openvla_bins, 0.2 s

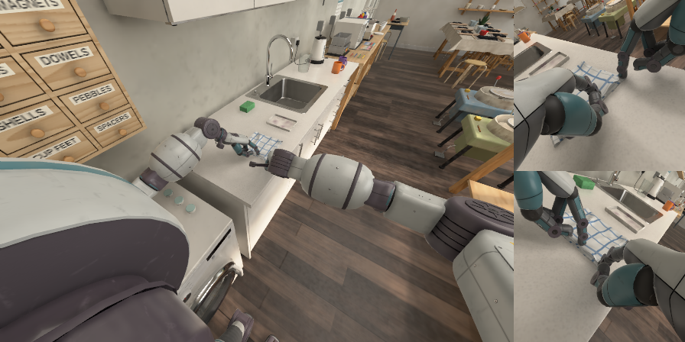R 64 7 818, -9 57 81, 19 -79 58, 0, tips 45 96 117, 40 136 150, 8 50 80. L -68 -67 878, 13 69 71, -82 48 -32, 0, tips 44 -96 117, 40 -136 150, 7 -50 80. Head 33 49. Camera 1534, 0 -66 -75

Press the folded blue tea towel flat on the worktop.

128 128 129 128 128 128 0 128 128 128 128 128 128 128 128 128 128 128 128 128 128 128 0 128 128 128 128 128 128 128 128 128 128 128
